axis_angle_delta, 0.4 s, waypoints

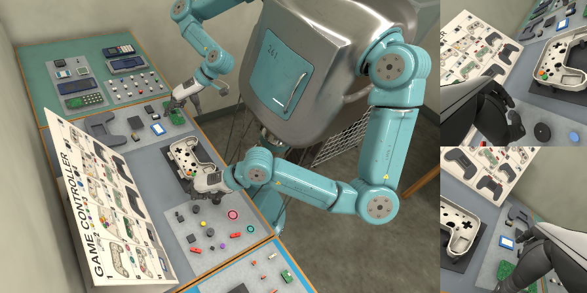R 329 -161 69, 0 1 -100, 95 -31 0, 72, tips 15 -12 123, 15 105 124, 6 44 74. L 415 145 40, 0 1 -100, -85 53 0, 5, tips 17 -32 106, 18 -62 108, 6 -43 74. Base. Camera 687 462 756, -44 -49 -76, -84 52 15

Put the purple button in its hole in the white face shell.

right position: 0.0 0.0 0.0; thumb: 0.0 0.0 0.0; index: 0.0 0.0 0.0; middle: 0.0 0.0 0.0
left position: 2.3 13.8 -0.8; rotation: -0.03 0.01 -1.00 12.3; gripper: 0.6; thumb: 0.0 0.0 0.0; index: -0.1 0.0 0.0; middle: 0.0 0.0 0.0
base: 0.0 0.0 0.0
